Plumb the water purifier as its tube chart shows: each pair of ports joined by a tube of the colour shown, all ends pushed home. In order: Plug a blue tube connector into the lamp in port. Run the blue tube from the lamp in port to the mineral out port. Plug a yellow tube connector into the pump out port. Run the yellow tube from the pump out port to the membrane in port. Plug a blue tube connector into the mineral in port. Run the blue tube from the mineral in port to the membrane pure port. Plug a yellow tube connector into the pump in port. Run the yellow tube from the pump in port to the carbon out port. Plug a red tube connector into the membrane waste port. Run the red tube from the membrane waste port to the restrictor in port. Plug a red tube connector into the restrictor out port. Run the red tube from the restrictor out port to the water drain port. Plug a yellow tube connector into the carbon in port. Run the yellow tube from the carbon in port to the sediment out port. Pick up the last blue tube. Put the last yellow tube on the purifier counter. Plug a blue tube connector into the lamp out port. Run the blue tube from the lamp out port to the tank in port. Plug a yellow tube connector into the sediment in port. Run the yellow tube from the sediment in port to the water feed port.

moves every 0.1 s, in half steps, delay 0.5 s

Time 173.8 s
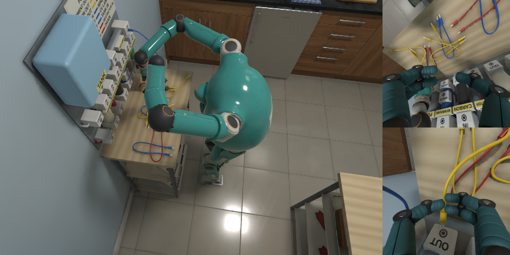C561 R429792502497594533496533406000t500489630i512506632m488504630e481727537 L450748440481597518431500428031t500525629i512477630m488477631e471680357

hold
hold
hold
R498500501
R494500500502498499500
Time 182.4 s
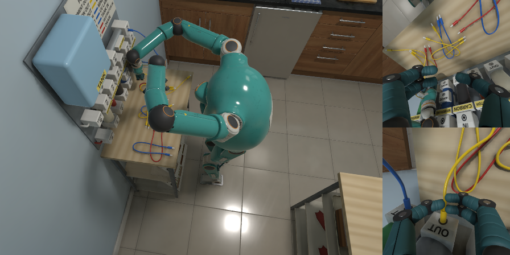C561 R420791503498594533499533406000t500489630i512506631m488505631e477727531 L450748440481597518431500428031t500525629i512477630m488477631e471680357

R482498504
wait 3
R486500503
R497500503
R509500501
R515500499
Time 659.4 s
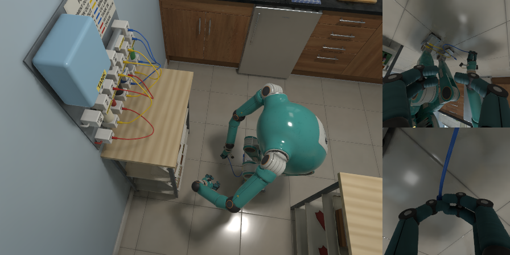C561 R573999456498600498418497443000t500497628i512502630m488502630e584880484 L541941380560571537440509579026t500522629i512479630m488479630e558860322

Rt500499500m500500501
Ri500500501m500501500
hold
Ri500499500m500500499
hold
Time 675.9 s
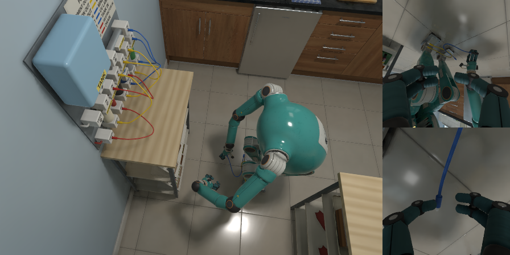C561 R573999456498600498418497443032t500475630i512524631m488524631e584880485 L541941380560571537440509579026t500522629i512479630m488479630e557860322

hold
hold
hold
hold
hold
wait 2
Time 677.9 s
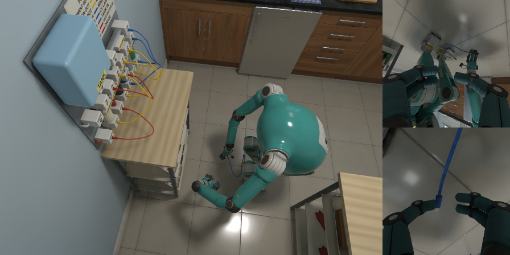C561 R573999456498600498418497443032t500475630i512524631m488524631e584880485 L541941380560571537440509579026t500522629i512479630m488479630e557860322

hold
hold
hold
hold
hold
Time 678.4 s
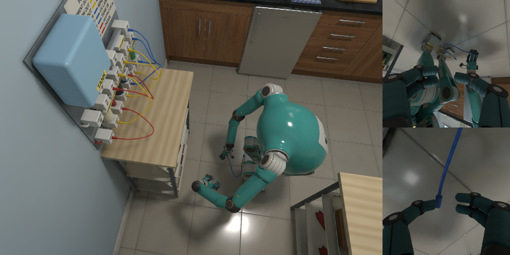C561 R573999456498600498418497443032t500475630i512524631m488524631e584880485 L541941380560571537440509579026t500522629i512479630m488479630e557860322

hold
hold
hold
hold
hold
hold
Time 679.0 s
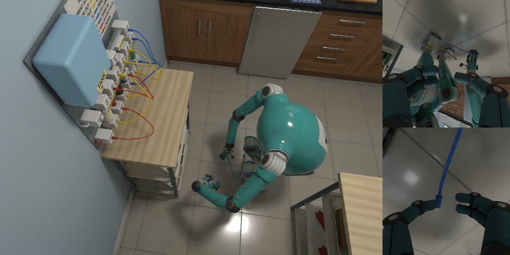C561 R573999456498600498418497443032t500475630i512524631m488524631e584880485 L541941380560571537440509579026t500522629i512479630m488479630e557860322

hold
hold
hold
hold
hold
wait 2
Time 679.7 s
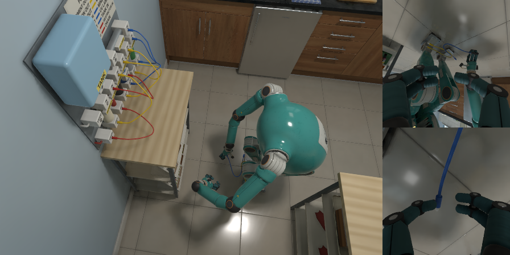C561 R573999456498600498418497443032t500475630i512524631m488524631e584880485 L541941380560571537440509579026t500522629i512479630m488479630e557860322

hold
hold
hold
hold
hold
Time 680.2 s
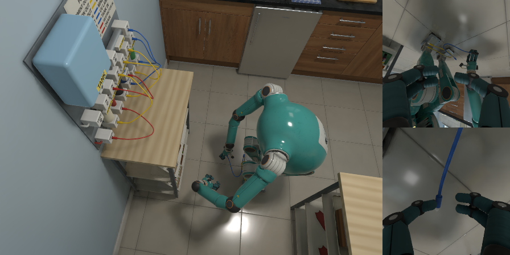C561 R573999456498600498418497443032t500475630i512524631m488524631e584880485 L541941380560571537440509579026t500522629i512479630m488479630e557860322

hold
hold
hold
hold
hold
hold
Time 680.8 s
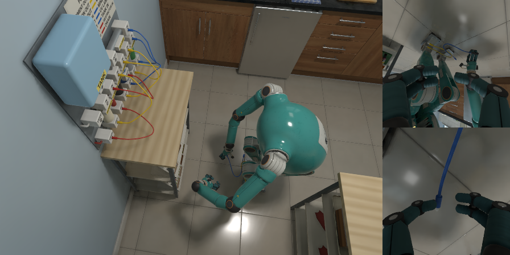C561 R573999456498600498418497443032t500475630i512524631m488524631e584880485 L541941380560571537440509579026t500522629i512479630m488479630e557860322

hold
hold
hold
hold
hold
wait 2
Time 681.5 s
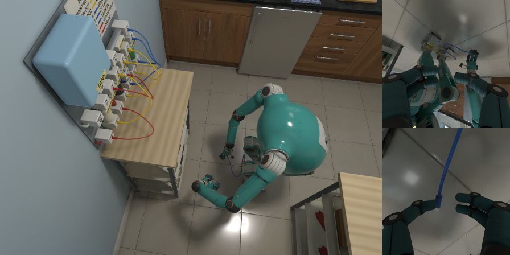C561 R573999456498600498418497443032t500475630i512524631m488524631e584880485 L541941380560571537440509579026t500522629i512479630m488479630e557860322

hold
hold
hold
hold
hold
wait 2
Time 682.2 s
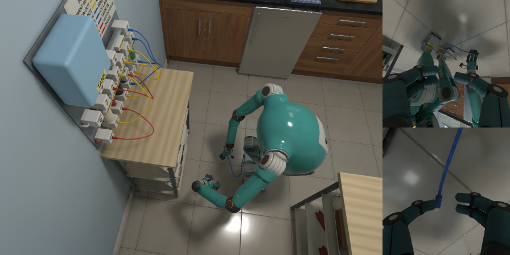C561 R573999456498600498418497443032t500475630i512524631m488524631e584880485 L541941380560571537440509579026t500522629i512479630m488479630e557860322

hold
hold
hold
hold
hold
hold
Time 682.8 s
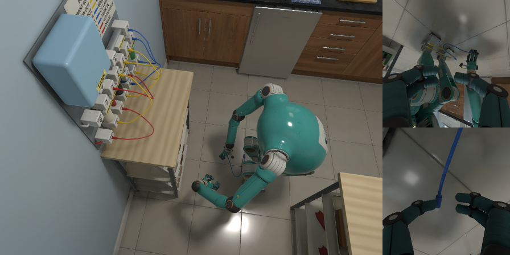C561 R573999456498600498418497443032t500475630i512524631m488524631e584880485 L541941380560571537440509579026t500522629i512479630m488479630e557860322

hold
hold
hold
hold
hold
hold
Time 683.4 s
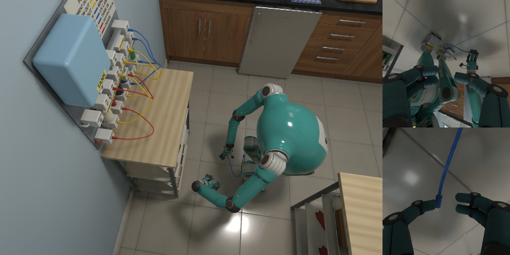C561 R573999456498600498418497443032t500475630i512524631m488524631e584880485 L541941380560571537440509579026t500522629i512479630m488479630e557860322

hold
hold
hold
hold
hold
hold
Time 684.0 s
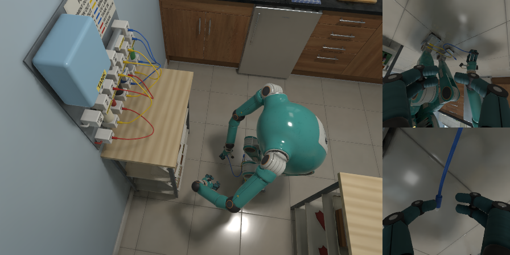C561 R573999456498600498418497443032t500475630i512524631m488524631e584880485 L541941380560571537440509579026t500522629i512479630m488479630e557860322

hold
hold
hold
hold
hold
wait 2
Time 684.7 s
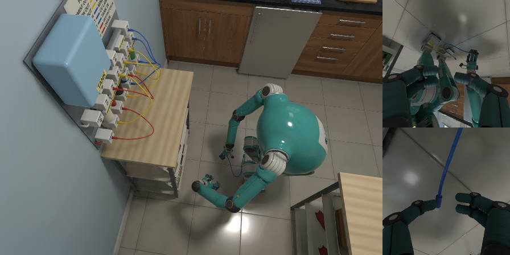C561 R573999456498600498418497443032t500475630i512524631m488524631e584880485 L541941380560571537440509579026t500522629i512479630m488479630e557860322

hold
hold
hold
hold
hold
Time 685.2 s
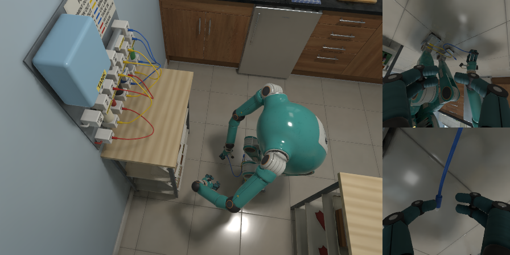C561 R573999456498600498418497443032t500475630i512524631m488524631e584880485 L541941380560571537440509579026t500522629i512479630m488479630e557860322

hold
hold
hold
hold
hold
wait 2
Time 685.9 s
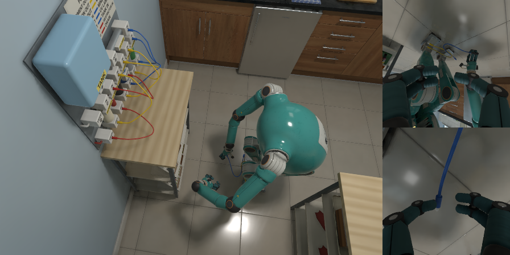C561 R573999456498600498418497443032t500475630i512524631m488524631e584880485 L541941380560571537440509579026t500522629i512479630m488479630e557860322

hold
hold
hold
hold
hold
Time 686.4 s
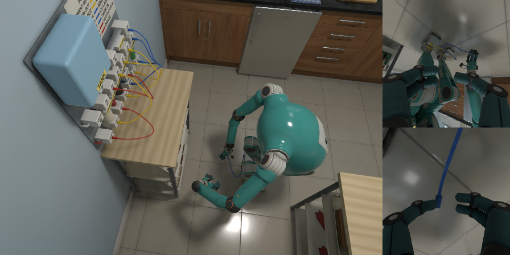C561 R573999456498600498418497443032t500475630i512524631m488524631e584880485 L541941380560571537440509579026t500522629i512479630m488479630e557860322

hold
hold
hold
hold
hold
hold
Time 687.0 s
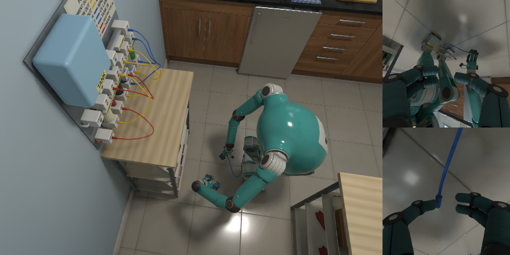C561 R573999456498600498418497443032t500475630i512524631m488524631e584880485 L541941380560571537440509579026t500522629i512479630m488479630e557860322

hold
hold
hold
hold
hold
hold
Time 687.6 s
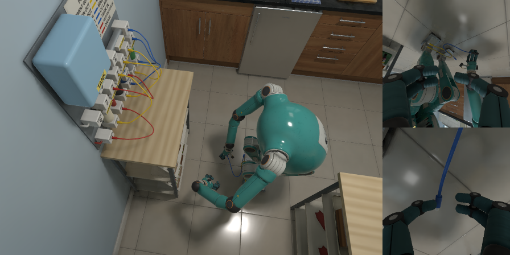C561 R573999456498600498418497443032t500475630i512524631m488524631e584880485 L541941380560571537440509579026t500522629i512479630m488479630e557860322

hold
hold
hold
hold
hold
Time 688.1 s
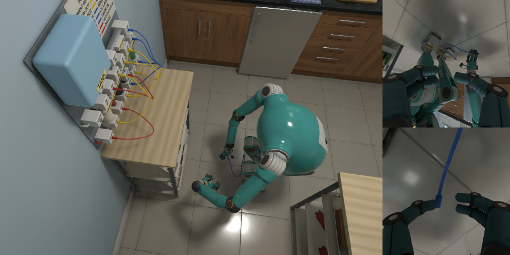C561 R573999456498600498418497443032t500475630i512524631m488524631e584880485 L541941380560571537440509579026t500522629i512479630m488479630e557860322

hold
hold
hold
hold
hold
hold
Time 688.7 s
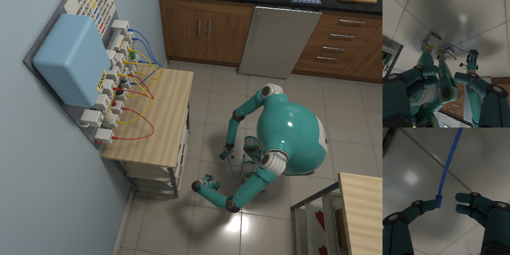C561 R573999456498600498418497443032t500475630i512524631m488524631e584880485 L541941380560571537440509579026t500522629i512479630m488479630e557860322

hold
hold
hold
hold
hold
hold
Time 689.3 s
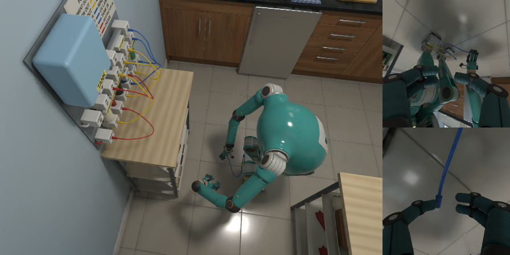C561 R573999456498600498418497443032t500475630i512524631m488524631e584880485 L541941380560571537440509579026t500522629i512479630m488479630e557860322

hold
hold
hold
hold
hold
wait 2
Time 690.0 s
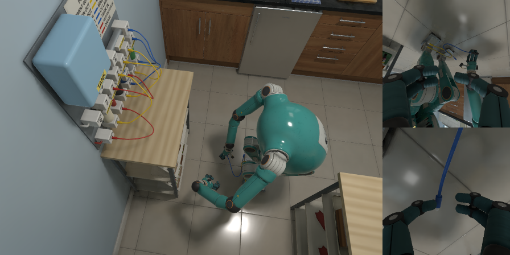C561 R573999456498600498418497443032t500475630i512524631m488524631e584880485 L541941380560571537440509579026t500522629i512479630m488479630e557860322

hold
R501500502t500501500
R503500503499502498500t500502500i500499500m500499500
R504500505499502496500
R504500505498500494500t500501500
R504500505500500494500t500502499i500498499m500498499
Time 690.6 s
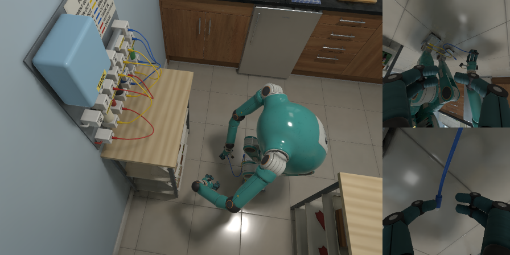C561 R573999456498600498418497443032t500475630i512524631m488524631e584880485 L541941380560571537440509579026t500522629i512479630m488479630e557860322

R506500506500502494500t500502500i500498500m500497500
R506500506499502492500t500501499i500498499m500498499
R506502506499502490500t500502500i500498500m500498500
R506504504499502490500t500501500
R503504503499502492500
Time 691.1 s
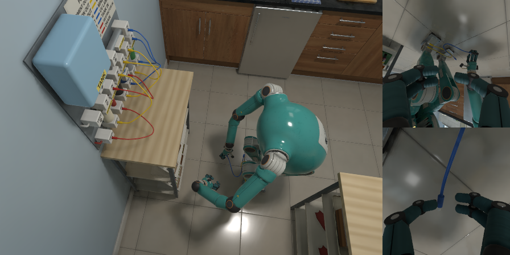C561 R574999457501600497417500444030t500476630i512523631m488523631e583880485 L541941380560571537440509579026t500522629i512479630m488479630e557860322

R503506501t500501500i500499500m500499500
R502508499
R500508500
R500508500
R500506500
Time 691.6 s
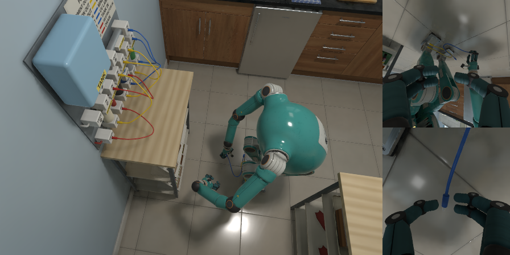C561 R576999458509600497416506445025t500479629i512520630m488520630e584880485 L541941380560571537440509579026t500522629i512479630m488479630e557860322

R500504500
hold
hold
hold
hold
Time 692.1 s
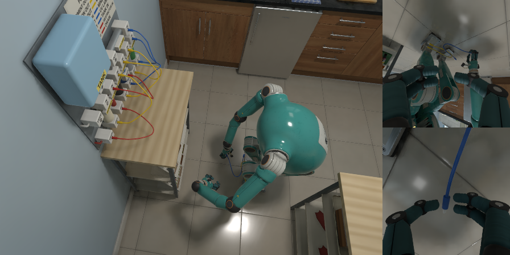C561 R576999458510599496416507446023t500479629i512520630m488520630e588882482 L541941380560571537440509579026t500522629i512479630m488479630e557860322

hold
hold
hold
hold
hold
hold
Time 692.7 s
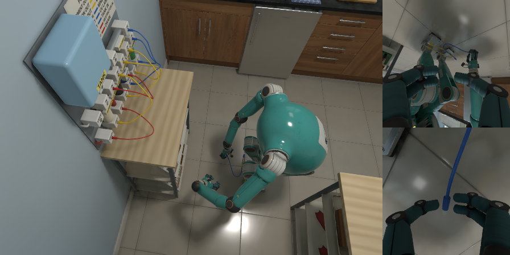C561 R576999459510599497416507446023t500479629i512520630m488520630e588882481 L541941380560571537440509579026t500522629i512479630m488479630e557860322

hold
hold
hold
hold
hold
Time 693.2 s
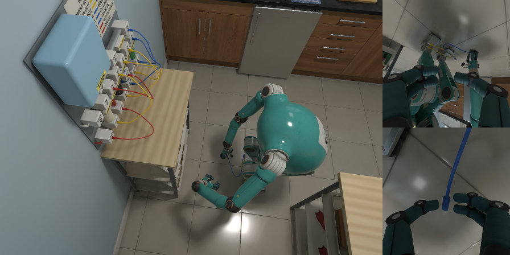C561 R576999458510599497416507446023t500479629i512520630m488520630e588882481 L541941380560571537440509579026t500522629i512479630m488479630e557860322

hold
hold
hold
hold
hold
hold
